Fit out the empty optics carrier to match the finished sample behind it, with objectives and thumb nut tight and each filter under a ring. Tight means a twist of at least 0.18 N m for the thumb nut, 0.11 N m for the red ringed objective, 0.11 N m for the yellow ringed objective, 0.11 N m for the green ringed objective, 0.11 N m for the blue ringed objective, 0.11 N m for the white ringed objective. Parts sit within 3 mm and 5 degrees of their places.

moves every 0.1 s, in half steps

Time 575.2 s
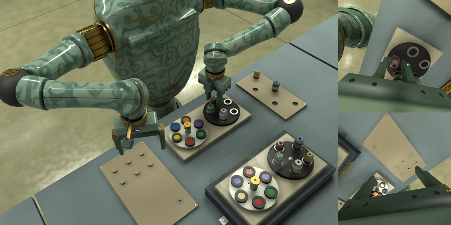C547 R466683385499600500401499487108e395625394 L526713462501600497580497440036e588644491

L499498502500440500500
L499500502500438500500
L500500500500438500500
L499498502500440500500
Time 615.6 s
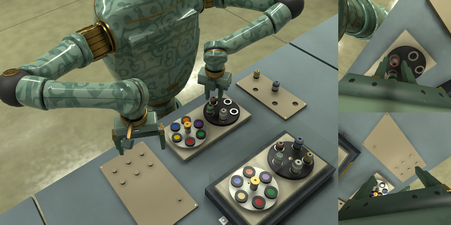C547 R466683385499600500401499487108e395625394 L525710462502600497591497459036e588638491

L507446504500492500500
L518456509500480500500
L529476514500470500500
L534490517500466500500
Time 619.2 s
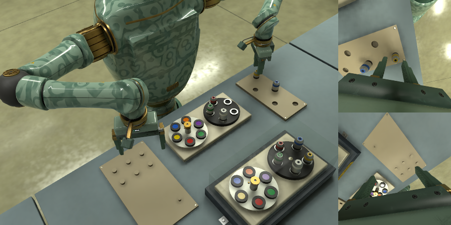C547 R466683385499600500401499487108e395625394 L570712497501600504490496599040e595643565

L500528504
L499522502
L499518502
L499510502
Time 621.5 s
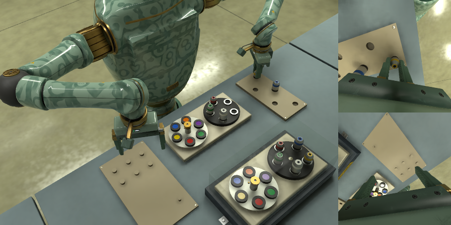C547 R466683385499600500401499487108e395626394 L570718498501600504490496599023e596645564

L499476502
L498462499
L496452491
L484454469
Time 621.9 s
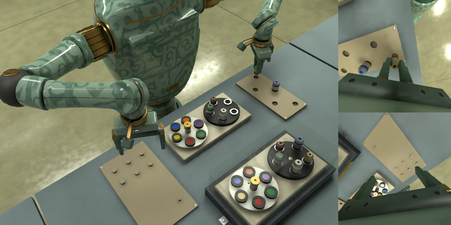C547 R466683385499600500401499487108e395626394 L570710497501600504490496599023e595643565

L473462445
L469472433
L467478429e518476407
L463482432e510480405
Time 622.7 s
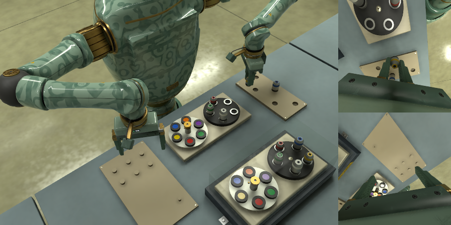C547 R466683385499600500401499487108e395625394 L555701469501600504489496599023e600632526

L456494435
L456494435
L457494433
L460500439
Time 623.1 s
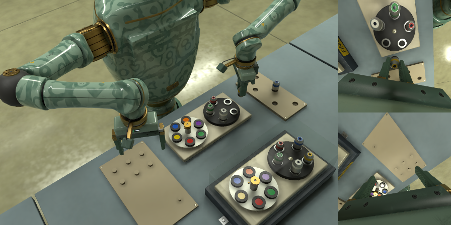C547 R466683385499600500401499487108e395625394 L546700454501600504489496599023e595630507

L464508452
L477518469
L491528485
L496530495
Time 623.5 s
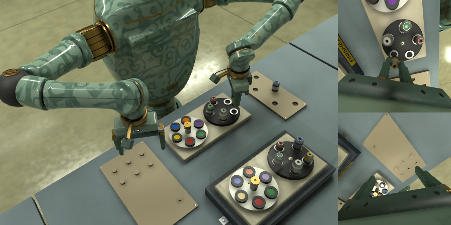C547 R466683385499600500401499487108e395625394 L540704446501600504489496599023e591632498

L498524499
L500518500
L500512500
L499508502
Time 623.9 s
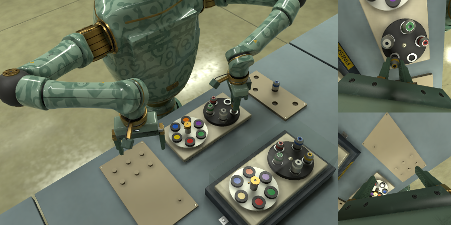C547 R466683385499600500401499487108e395625394 L540708446501600504489497599023e591635497

L499506502
hold
L499500502
hold
hold
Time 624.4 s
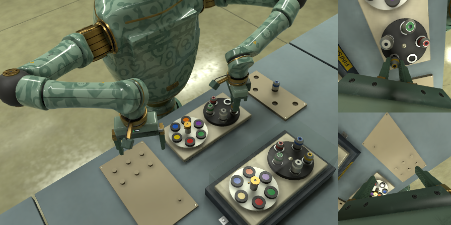C547 R466683385499600500401499487108e395625394 L540709446501600504489497599023e591636497

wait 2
L498500499
hold
L498500499502500501500
L500500500
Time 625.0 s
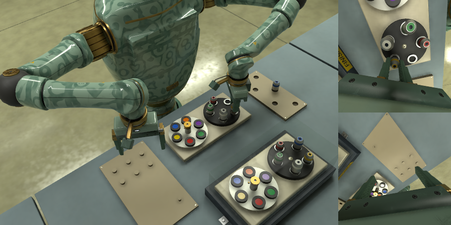C547 R466683385499600500401499487108e395625394 L540709446500600504489496599023e591636496

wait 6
L499500502
hold
hold
hold
hold
L500498500
hold
L500500500
hold
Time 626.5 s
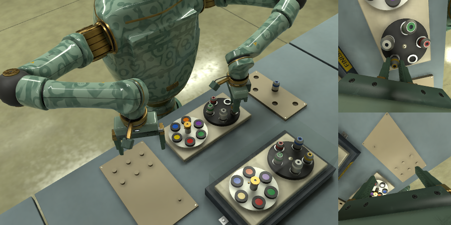C547 R466683385499600500401499487108e395625394 L540710446500600504489496599023e591636496

L500500500
L500500500
hold
L499502502
hold
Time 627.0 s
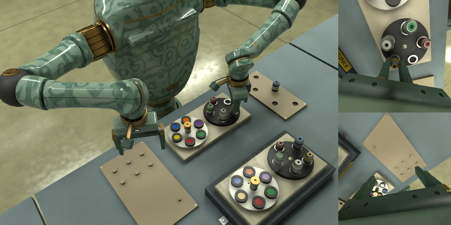C547 R466683385499600500401499487108e395625394 L540710446500600504489496599023e591637496

L500500500500500500504
hold
hold
hold
L498500499
hold
L500498500
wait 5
L498498499
hold
hold
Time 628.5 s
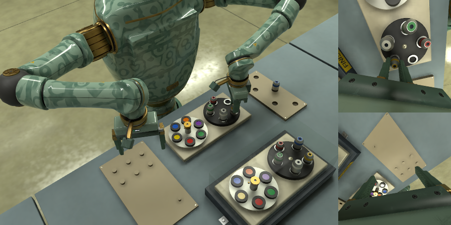C547 R466683385499600500401499487108e395625394 L540711446500600504489496599023e591637496

hold
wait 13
L500498500500506500500
L500498500500518500500
L500498500500528500500
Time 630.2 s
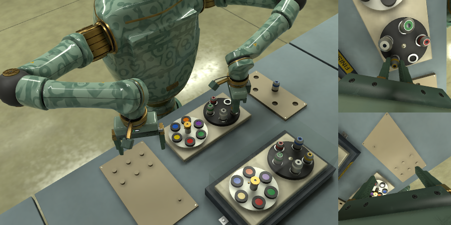C547 R466683385499600500401499487108e395625394 L540711446501600504498496600023e591637496

L498498499500530500500
L498498499500530500500
L498498499500532500500
L498498499500532500500
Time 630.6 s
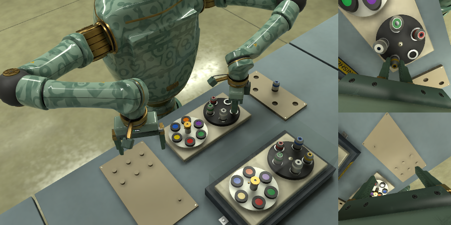C547 R466683385499600500401499487108e395625394 L540711447502600504521496598023e591639496

L498498499500530500500
L498498499500530500500
L498498499500530500500
L498498499499530502500
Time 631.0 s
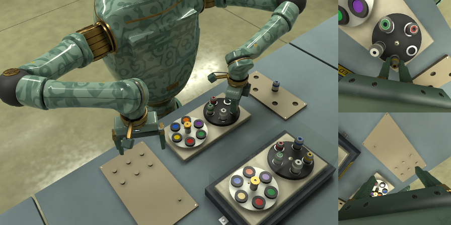C547 R466683385499600500401499487108e395625394 L540711447502600503543496590023e591641497

L498498499499532502500
L498498499500532500500
L498498499500530500500
L498498499500530500500
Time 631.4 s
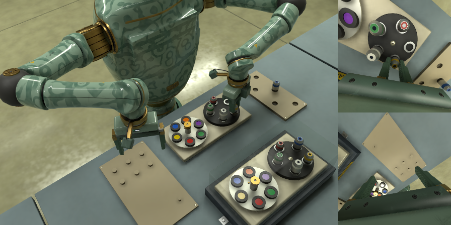C547 R466683385499600500401499487108e395625394 L540711448503600503562496578023e591642497

L498498499500532500500
L498498499499532502500
L498498499499530502500
L498498499500524500500
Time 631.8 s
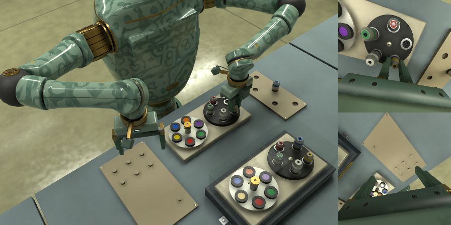C547 R466683385499600500401499487108e395625394 L540711448503600502578496562023e592644497

L498498499500514500500
hold
hold
L498498499500502500500
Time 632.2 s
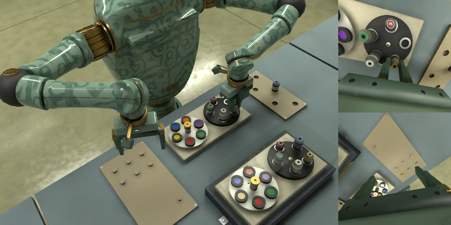C547 R466683385499600500401499487108e395625394 L540711448504600502581496559023e592644497

L498498499500526500500
L498498499499556502500
L498498499499572502500
L498498499500574500500
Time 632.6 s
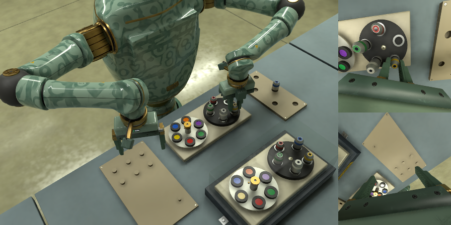C547 R466683385499600500401499487108e395625394 L541711449504600501598496521023e592647498

L498498499499574502500
L498498499499574502500
L498498499499574502500
L498498499499574502500
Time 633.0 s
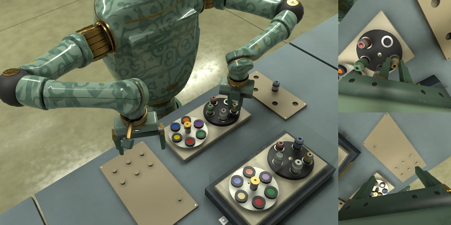C547 R466683385499600500401499487108e395625394 L543711449503600498594496466023e592651498

L498498499499574502500
L498498499499574502500
L498498499499574502500
L498498499499574502500
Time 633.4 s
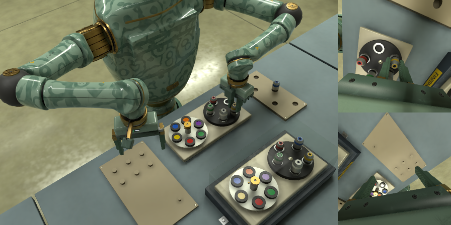C547 R466683385499600500401499487108e395625394 L544711449502600497562496422023e592655499

L498498499499572502500
L498498499499568502500
L497498498499566502500
L498498499500552500500
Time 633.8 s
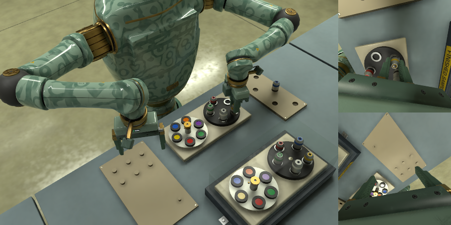C547 R466683385499600500401499487108e395625394 L545711448500600497517497402023e591661500

hold
L498500499499506502500
hold
hold
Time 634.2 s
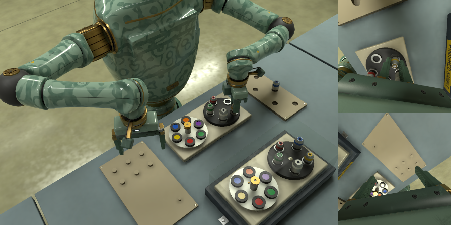C547 R466683385499600500401499487108e395625394 L545711448500600497511497401023e589669501

hold
L500500500500500500515
L500500500500500500513
hold
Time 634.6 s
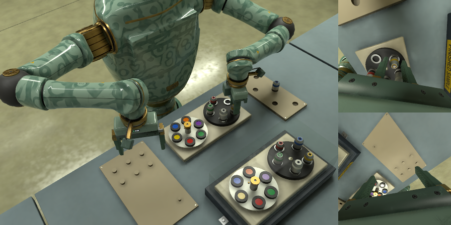C547 R466683385499600500401499487108e395625394 L545711447500600497511497401036e589669500

hold
hold
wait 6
L499498502500486500500
L499498502500462500500
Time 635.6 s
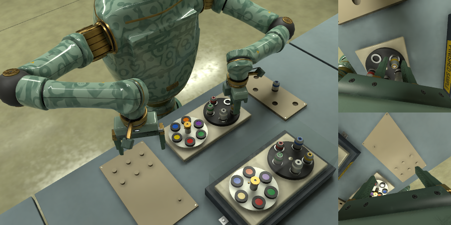C547 R466683385499600500401499487108e395625394 L545711448500600497515497401036e589669501

L500498500500444500500
L499500502500438500500
L499500502500438500500
L499500502500440500500
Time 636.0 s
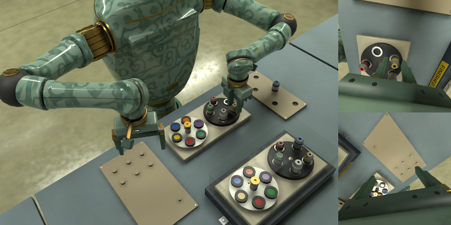C547 R466683385499600500401499487108e395625394 L544711449501600497556497417036e590665500

L500498500500440500500
L499498502500440500500
L499498502500438500500
L499498502500438500500
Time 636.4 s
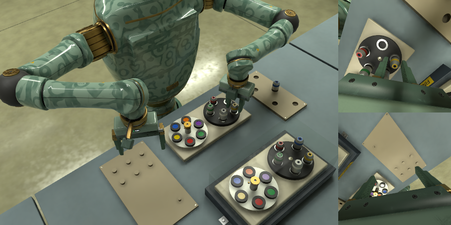C547 R466683385499600500401499487108e395625394 L543711449503600498587497451036e591662500

L500498500500438500500
L500500500500440500500
L500500500500440500500
L500498500500440500500
